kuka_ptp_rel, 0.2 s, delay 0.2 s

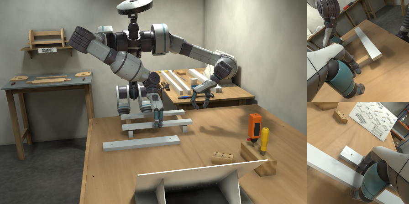R joints 128 16 -126 117 47 -70 118, 627 61 859, 0 -3 -100, 100 -3 0, 41, tips 21 27 153, 30 88 154, 6 89 154. L joints 42 68 -18 113 104 -78 -63, 536 343 909, 0 -4 -100, 0 100 -4, 29, tips 22 -33 153, 29 -82 155, 6 -81 155. Torso joints 453. Base. Camera 2153 -198 1496, -94 15 -31, 16 99 -3

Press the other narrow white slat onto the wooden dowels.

R: GRIP(25.7)
R: SET_thumb({thumb_x 0.0, thumb_y -2.0, thumb_z 0.5})
R: SET_index({index_x 0.1, index_y 0.9, index_z 0.1})
L: PTP_REL {A1 -0.71, A2 -0.50, A3 -1.05, A4 4.89, A5 -2.92, A6 1.78, A7 4.76}
L: GRIP(10.2)
L: SET_thumb({thumb_x 0.1, thumb_y 1.1, thumb_z 0.0})
L: SET_index({index_x 0.0, index_y 1.6, index_z 0.1})
L: SET_middle({middle_x 0.0, middle_y 1.9, middle_z 0.0})
